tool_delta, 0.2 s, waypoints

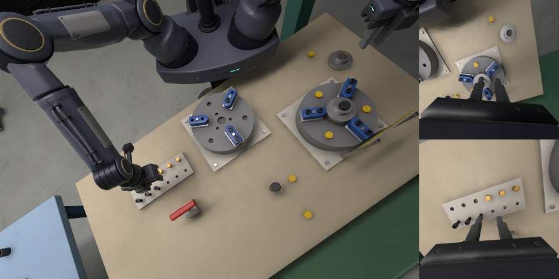R -323 657 65, 0 100 1, 94 -1 34, 34. L 326 471 383, -1 100 0, 99 1 13, 24. Base. Camera 763, -18 94 29, 98 19 0

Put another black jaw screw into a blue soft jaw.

R487474526500499478500 L500500500 B500500500
